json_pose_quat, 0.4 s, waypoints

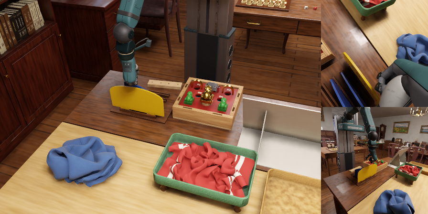R 592 -57 189, -58 -18 -80, 76 25 -61, 12, tips 15 9 124, 20 36 71, 5 37 70. Base. Camera 1563 618 972, -68 -39 -62, -47 88 -5
{"arm": {"position": [0.592, -0.057, 0.189], "rotation": [0.190, -0.558, -0.766, 0.258], "gripper": 0.012, "thumb": [0.015, 0.009, 0.124], "index": [0.020, 0.036, 0.071], "middle": [0.005, 0.037, 0.070]}, "base": [0.000, 0.000, 0.000]}

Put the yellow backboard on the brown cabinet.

{"arm": {"position": [0.596, -0.060, 0.187], "rotation": [0.189, -0.571, -0.758, 0.252], "thumb": [0.015, 0.010, 0.124], "index": [0.020, 0.036, 0.070], "middle": [0.005, 0.036, 0.071]}}
